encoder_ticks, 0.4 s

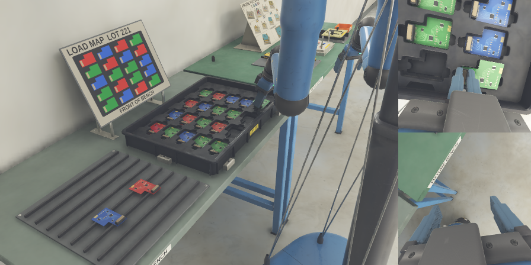R joints 51 -11 121 10 -86 -23, 341 -474 114, 39 -20 -90, -45 -89 0, 94. L joints -43 4 96 -18 -90 61, 436 -23 62, 34 11 -93, 33 -94 1, 10. Torso joints 799. Base. Camera -486 962 729, 69 -51 -51, -62 -79 -4
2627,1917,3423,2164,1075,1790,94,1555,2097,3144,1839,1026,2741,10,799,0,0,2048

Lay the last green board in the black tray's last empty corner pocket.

2627,1917,3423,2164,1075,1790,94,1550,2093,3128,1835,1043,2752,0,799,0,0,2048
